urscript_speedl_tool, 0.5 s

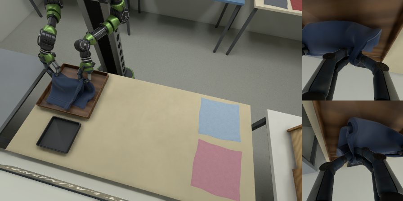R -635 894 669, 22 82 -53, 98 -20 9, 2, tips 0 -8 144, 12 10 146, -12 12 147. L -436 892 619, -45 82 -37, 82 20 -54, 0, tips 0 13 143, 12 -2 144, -12 -1 146. Base. Camera 1016, 3 88 47, 100 -3 0

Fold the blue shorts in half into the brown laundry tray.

speedl(in_tool([0.096, 0.012, 0.018, 0.03, -0.15, -0.05]), a=5) # right
rq_move(255) # right
set_thumb([0.000, 0.000, 0.000]) # right
set_index([0.000, 0.000, 0.000]) # right
set_middle([0.000, 0.000, 0.000]) # right
speedl(in_tool([0.097, -0.010, 0.017, -0.02, -0.15, 0.05]), a=5) # left
rq_move(255) # left
set_thumb([0.000, 0.000, 0.000]) # left
set_index([0.000, 0.000, 0.000]) # left
set_middle([0.000, 0.000, 0.000]) # left
set_base([0.000, 0.000, 0.000])
